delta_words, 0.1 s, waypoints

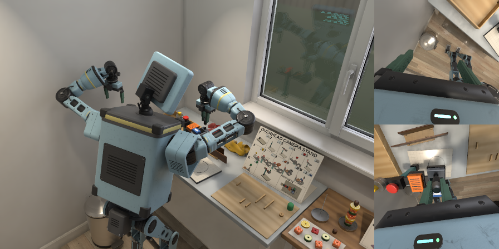R 106 1005 1576, 0 100 1, 70 0 -71, 19. L -456 965 1760, -1 100 1, 88 1 -47, 110. Base. Camera 1370, 0 55 83, 100 0 0

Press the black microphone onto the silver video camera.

R down 1 tipaway 0 close 19 L right 1 tipaway 0 B500500500
